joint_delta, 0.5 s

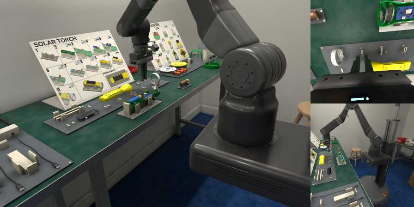R joints 16 47 80 0 53 -12, 561 -210 68, 0 0 -100, 6 100 0, 13. Torso joints 436. Base. Camera -31 561 370, 52 -75 -41, -83 -55 -5

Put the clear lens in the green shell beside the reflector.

R499501501500498501487 B500500500
